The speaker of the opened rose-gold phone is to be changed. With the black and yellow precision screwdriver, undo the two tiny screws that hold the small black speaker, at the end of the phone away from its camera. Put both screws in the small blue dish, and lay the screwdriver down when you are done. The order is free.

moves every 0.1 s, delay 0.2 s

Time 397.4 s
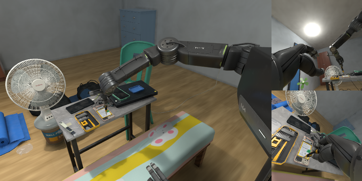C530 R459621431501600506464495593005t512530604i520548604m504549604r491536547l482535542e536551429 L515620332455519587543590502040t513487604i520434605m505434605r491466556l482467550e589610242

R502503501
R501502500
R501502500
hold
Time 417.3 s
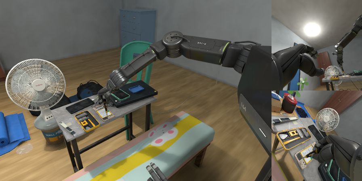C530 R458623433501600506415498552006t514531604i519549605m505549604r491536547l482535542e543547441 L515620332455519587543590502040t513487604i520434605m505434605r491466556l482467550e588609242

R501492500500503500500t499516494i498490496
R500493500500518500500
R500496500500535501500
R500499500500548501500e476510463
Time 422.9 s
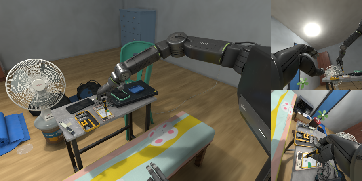C530 R458622433497600505400497495006t512530604i519548605m505549604r491536547l482535542e550550449 L515620332455519587543590502040t513487604i520434605m505434605r491466556l482467550e588609241

R500497499502555502500
R500497499502556502500
R500498499502556502500e470505461
R501500499502557501500
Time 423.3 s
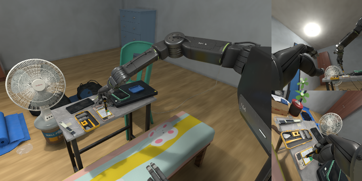C530 R458621433500600506413497549006t512530604i519548605m505549604r491536547l482535542e546549445 L515620332455519587543590502040t513487604i520434605m505434605r491466556l482467550e588609241

R501500498502548501500e473508454
R502500498501531500500
R502499498501515500500
hold
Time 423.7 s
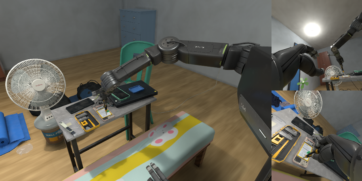C530 R458621433502600506456496590006t512530604i519548605m505549604r491536547l482535542e537551432 L515620332455519587543590502040t513487604i520434605m505434605r491466556l482467550e588609241

hold
hold
hold
hold
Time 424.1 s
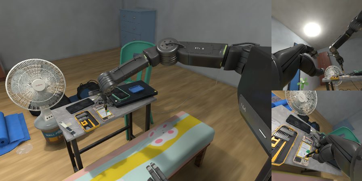C530 R458621432503600506464495593006t513530604i519548605m505549604r491536547l482535542e535552428 L515620332455519587543590502040t513487604i520434605m505434605r491466556l482467550e588609241

hold
R498498494501500500500
R495497487501500501500
R493498483
R493500484501500501500t501517494
R496501489501500501500
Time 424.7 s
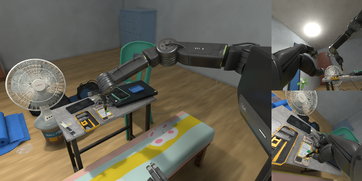C530 R458621431503600507464494593006t513530604i519548605m505549604r491536547l482535542e534552426 L515620332455519587543590502040t513487604i520434605m505434605r491466556l482467550e588609241

hold
hold
hold
hold
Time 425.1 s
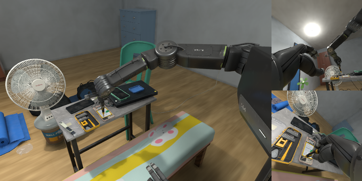C530 R456621426502600508464493593006t512530604i519548605m505549604r491536547l482535542e533553422 L515620332455519587543590502040t513487604i520434605m505434605r491466556l482467550e588609241

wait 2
R501500499
R502501498
R502502498
R502503499
R501503500
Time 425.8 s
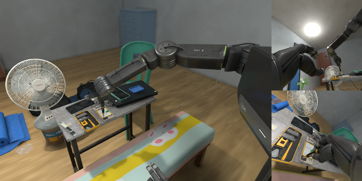C530 R456622426502600508464493593006t512530604i519548605m505549604r491536547l482535542e533554422 L515620332455519587543590502040t513487604i520434605m505434605r491466556l482467550e588609241

hold
R501502500
hold
hold
hold
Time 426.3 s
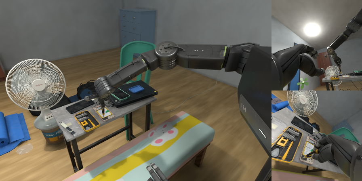C530 R456623426501600508464493593006t512530604i519548605m505549604r491536547l482535542e533554422 L515620332455519587543590502040t513487604i520434605m505434605r491466556l482467550e588609241

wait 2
R501501501500488500500
R501501501500476500500
R502501502500467500500
R503501502500463500500e516488534
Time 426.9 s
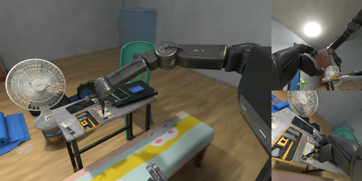C530 R456623426501600508461493592006t512530604i519548605m505549604r491536547l482535542e533554422 L515620332455519587543590502040t513487604i520434605m505434605r491466556l482467550e588609241

R503501502500462500500
R502501501499464500500
R502501501499474500500
hold
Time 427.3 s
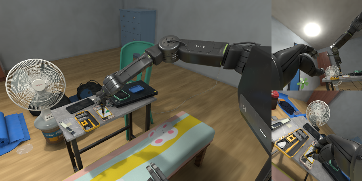C530 R456623426498600509429492570006t512530604i519548605m505549604r491536547l482535542e538550433 L515620332455519587543590502040t513487604i520434605m505434605r491466556l482467550e588609242

hold
hold
hold
R501501500500488500500
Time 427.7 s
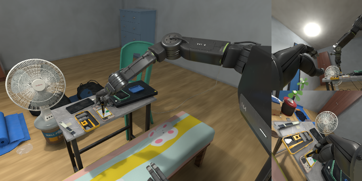C530 R456623427496600508415493553006t512530604i519548605m505549604r491536547l482535542e541549439 L515620332455519587543590502040t513487604i520434605m505434605r491466556l482467550e588609242

R501501501500476500500e509498512
R501501502500466500500
R502501502500463500500
R502501502500462500500e514506517
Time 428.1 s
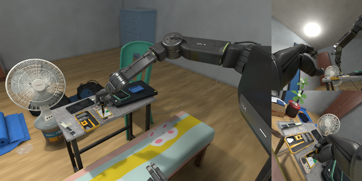C530 R456623426496600507410493543006t512530604i519548605m505549604r491536547l482535542e543549441 L515620332455519587543590502040t513487604i520434605m505434605r491466556l482467550e588609242

R501501502499464500500
R500501501499474501500
hold
hold
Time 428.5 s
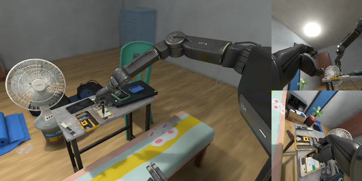C530 R456623427494600505400494502006t512530604i519548605m505549604r491536547l482535542e547549446 L515620332455519587543590502040t513487604i520434605m505434605r491466556l482467550e588609241

hold
hold
hold
R501501501500488500500
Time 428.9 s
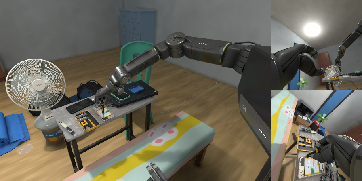C530 R456623427492600504401493490006t512530604i519548605m505549604r491536547l482535542e548550447 L515620332455519587543590502040t513487604i520434605m505434605r491466556l482467550e588609241

R501501502500476500500
R501501502500467500500
R500501502500464500500
R500501502500462501500
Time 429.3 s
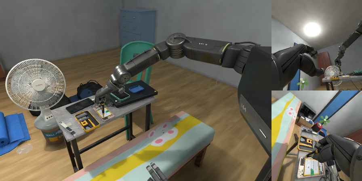C530 R456623427493600503402493479006t512530604i519548605m505549604r491536547l482535542e549551448 L515620332455519587543590502040t513487604i520434605m505434605r491466556l482467550e588609241

R500501501499464501500
R501501500499474501500
R501501500499485501500
hold
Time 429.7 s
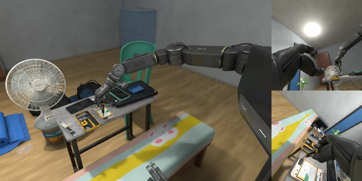C530 R456623428492600500419494441006t512530604i519548605m505549604r491536547l482535542e548561446 L515620332455519587543590502040t513487604i520434605m505434605r491466556l482467550e588609241

hold
hold
R501501499
R501499499
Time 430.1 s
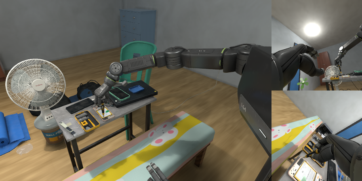C530 R456623428492600498427493432006t512530604i519548605m505549604r491536547l482535542e546564444 L515620332455519587543590502040t513487604i520434605m505434605r491466556l482467550e588609241

R501495499
R501494500500509499500
R501494500501526499500e510480515
R502496500500540499500e510468516
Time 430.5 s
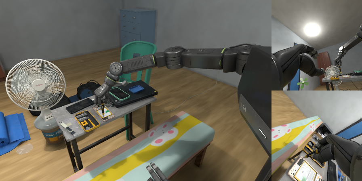C530 R456622427492600498428493431006t512530604i519548605m505549604r491536547l482535542e547564444 L515620332455519587543590502040t513487604i520434605m505434605r491466556l482467550e588609241

R502498498500546500500
R503499497499546500500e497467501
R502499497499545500500e495483497
R501498498499551500500
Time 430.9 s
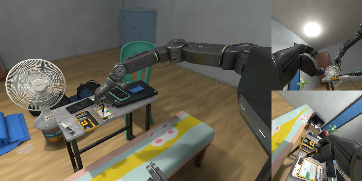C530 R456621428494600503408495462006t512530604i519548605m505549604r491536547l482535542e549555448 L515620332455519587543590502040t513487604i520434605m505434605r491466556l482467550e588610241

R499498499500559501500
R497496499501565501500
R497497498501568501500e468505457
R498498498501569500500e464507445
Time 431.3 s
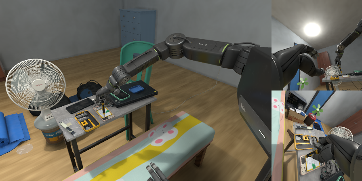C530 R457622427498600504402497518006t512530604i519548605m505549604r491536547l482535542e547550446 L515620332455519587543590502040t513487604i520434605m505434605r491466556l482467550e588610241

R500500498501567500500e465511437
R501500498501549499500t503517493
R502499497501528499500
hold
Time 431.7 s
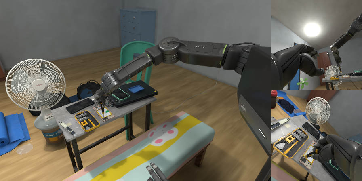C530 R455622427501600505442496582006t512530604i519548605m505549604r491536547l482535542e536552430 L515620332455519587543590502040t513487604i520434605m505434605r491466556l482467550e588609241

hold
hold
R502500500
hold
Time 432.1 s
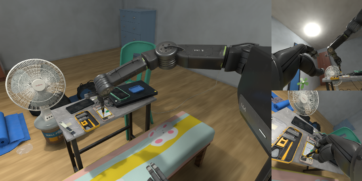C530 R455621427503600505464496593006t513530604i520549605m505549604r491536547l482535542e533554423 L515620332455519587543590502040t513487604i520434605m505434605r491466556l482467550e588609241

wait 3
R501500500
hold
R501501500
R501502500
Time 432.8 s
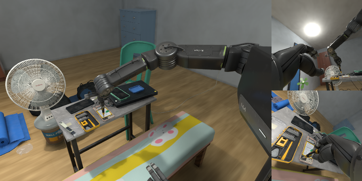C530 R456622427503600506464496593006t513530604i520549605m505549604r491536547l482535542e533554422 L515620332455519587543590502040t513487604i520434605m505434605r491466556l482467550e588609241

R501502500
R501502500
hold
hold
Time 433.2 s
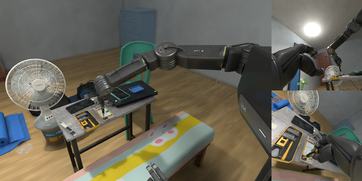C530 R456622427503600506464496593006t513530604i520549605m505549604r491536547l482535542e533555422 L515620332455519587543590502040t513487604i520434605m505434605r491466556l482467550e588609241

hold
hold
hold
R501501500500488500500
R501502500500476500500e510490523
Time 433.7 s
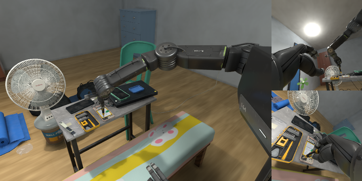C530 R456622427503600506464496593006t513530604i520549605m505549604r491536547l482535542e533555422 L515620332455519587543590502040t513487604i520434605m505434605r491466556l482467550e588609241

R502502500500467500500
R502502500500463500500t501517493
R502501500499462500500
R502501501499464500500
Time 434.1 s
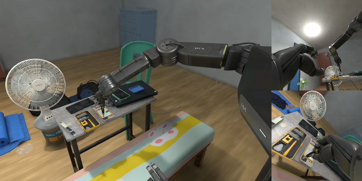C530 R455623427502600507441495581006t513530604i520549605m505549604r491536547l482535542e535553428 L515620332455519587543590502040t513487604i520434605m505434605r491466556l482467550e588609241

R502501501499474500500e511496519
hold
hold
hold
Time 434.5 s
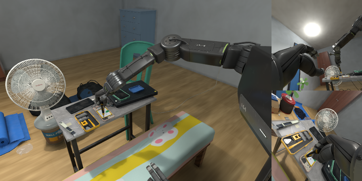C530 R456623427499600507416496554006t512530604i520549605m505549604r491536547l482535542e540550437 L515620332455519587543590502040t513487604i520434605m505434605r491466556l482467550e588609242

hold
R501501500500488500500
R501501500500476500500
R501501500500466500500
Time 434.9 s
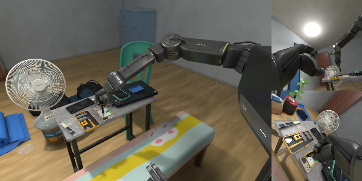C530 R456623427499600506414496552006t512530604i520549605m505549604r491536547l482535542e541550438 L515620332455519587543590502040t513487604i520434605m505434605r491466556l482467550e588609242

R501501501500463500500
R501501501499463500500e510501514
R501501501499465500500
R501501501499474501500
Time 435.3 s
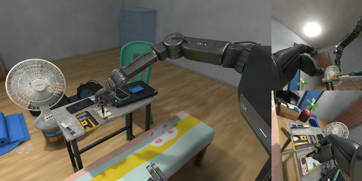C530 R456623427498600506402497517006t512530604i520549605m505549604r491536547l482535542e545550443 L515620332455519587543590502040t513487604i520434605m505434605r491466556l482467550e588609242

hold
hold
hold
hold
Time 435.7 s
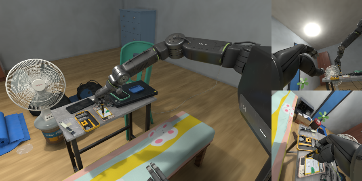C530 R456623427496600504401496490006t512530604i520549605m505549604r491536547l482535542e547550446 L515620332455519587543590502040t513487604i520434605m505434605r491466556l482467550e588609242

hold
hold
hold
R501495500
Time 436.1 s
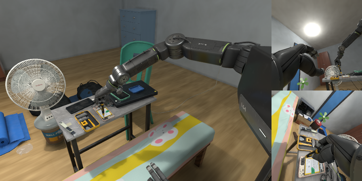C530 R456623427495600504401496490006t512530604i520549605m505549604r491536547l482535542e547551446 L515620332455519587543590502040t513487604i520434605m505434605r491466556l482467550e588609242

R501492500500503500500
R501493499500518499500e497498498
R501495499500535500500
R500497499501548500500
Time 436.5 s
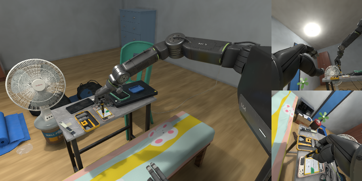C530 R456622427496600504400496492006t512530604i520549605m505549604r491536547l482535542e547550446 L515620332455519587543590502040t513487604i520434605m505434605r491466556l482467550e588609242

R499497499501554501500
R499498499501557501500e475504466
R499498499501557501500
R500499499501557501500e471506451
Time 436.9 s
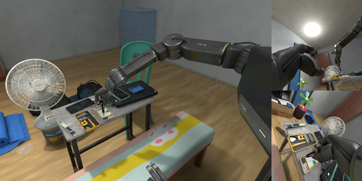C530 R456621427500600505410497543006t512530604i520549605m505549604r491536547l482535542e544550442 L515620332455519587543590502040t513487604i520434605m505434605r491466556l482467550e588609241

R501500499501554500500
R501500499501538500500
R501499498501521500500
R502499499
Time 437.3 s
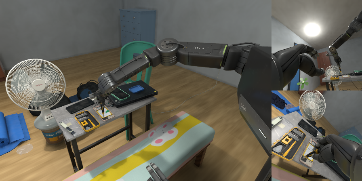C530 R455621427502600505447497585006t512530604i520549605m505549604r491536547l482535542e535552428 L515620332455519587543590502040t513487604i520434605m505434605r491466556l482467550e588609241

hold
hold
hold
hold
hold
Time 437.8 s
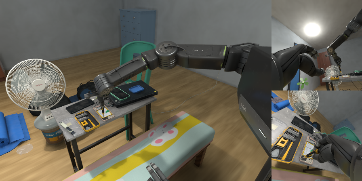C530 R455621427503600505464496593006t512530604i520549605m505549604r491536547l482535542e533554423 L515620332455519587543590502040t513487604i520434605m505434605r491466556l482467550e588609241

hold
R501501501
R501502501
R501503501
hold
R501502500
R502502500
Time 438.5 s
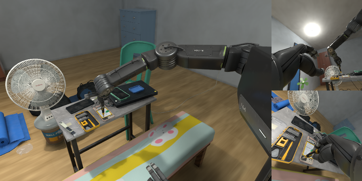C530 R455622427503600505464496593006t512530604i520549605m505549604r491536547l482535542e533555422 L515620332455519587543590502040t513487604i520434605m505434605r491466556l482467550e588609241

hold
hold
hold
hold
